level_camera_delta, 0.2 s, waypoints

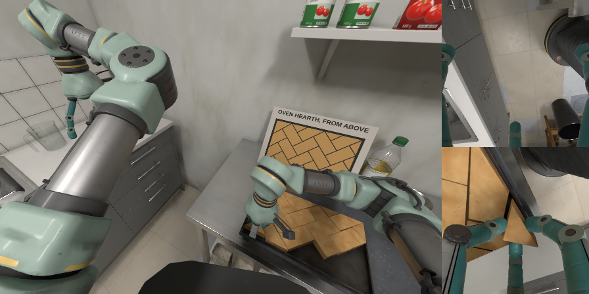R 115 512 236, 0 100 0, -100 0 -4, 24, tips 0 -19 146, 18 10 147, -17 10 146. L -364 249 430, 0 100 0, 99 0 -14, 142, tips 0 82 147, 71 -41 147, -71 -41 147. Base. Camera 628, 0 63 78, 100 0 0

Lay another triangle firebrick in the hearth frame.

R500504501500501500485t500509496i488492494m509496496 L500500500 B500500500
